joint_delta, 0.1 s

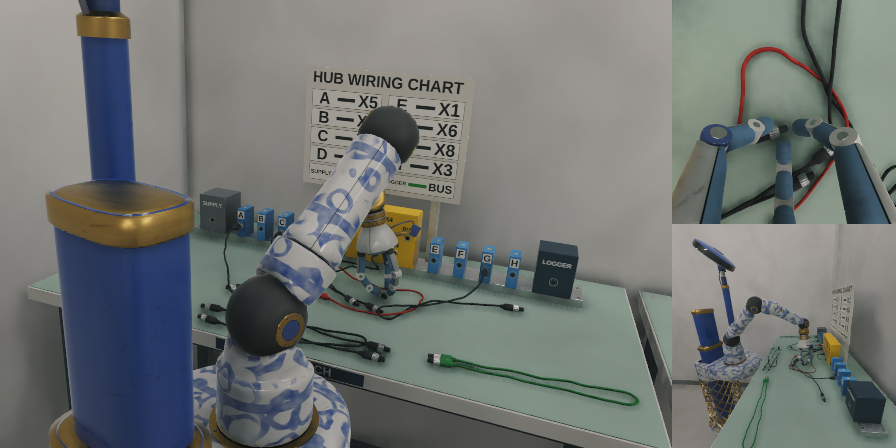R joints 13 43 44 91 -48 68 -144, 561 74 28, 5 -26 -96, -98 -19 0, 23, tips 0 -21 146, 14 11 146, -16 9 145. Torso joints 472. Base. Camera -480 -447 545, 80 51 -31, 55 -83 6

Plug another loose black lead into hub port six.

R497486512492516516497505t500500500i505501500m498502501 B500500500
